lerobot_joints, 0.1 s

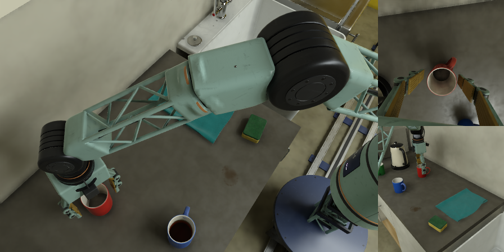R joints -43 59 63 0 57 59, 769 677 67, 0 0 -100, -29 -96 0, 115. Torso joints 160. Base. Camera 432 779 971, 24 -45 -86, -82 -57 6
{"j1.pos": -42.5, "j2.pos": 59.3, "j3.pos": 63.2, "j4.pos": 0.0, "j5.pos": 57.5, "j6.pos": 59.2, "grip.pos": 65, "t1.pos": 159.9, "forward.pos": 0.0, "left.pos": 0.0, "turn_left.pos": 0.0}

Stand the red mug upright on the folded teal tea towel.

{"j1.pos": -42.5, "j2.pos": 59.4, "j3.pos": 63.2, "j4.pos": 0.0, "j5.pos": 57.5, "j6.pos": 59.2, "grip.pos": 42, "t1.pos": 159.9, "forward.pos": 0.0, "left.pos": -0.1, "turn_left.pos": 0.0}
